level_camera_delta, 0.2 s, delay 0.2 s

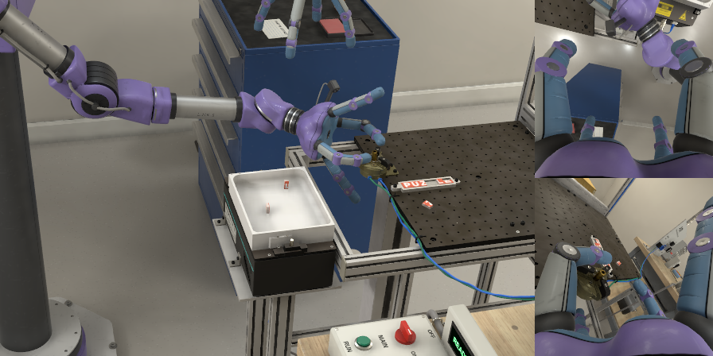R 284 1017 1655, 89 7 -45, -45 1 -89, 61, tips 0 -41 173, 143 0 160, 0 39 171, -146 0 158. L 124 835 1865, 0 100 0, -31 0 -95, 195, tips 0 110 179, 110 0 179, 0 -110 179, -110 0 179. Camera 1105, 3 55 83, 100 -5 0

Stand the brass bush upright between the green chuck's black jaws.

R482496468516512502499t500501497i503500497m500500500r500500500 L500500500
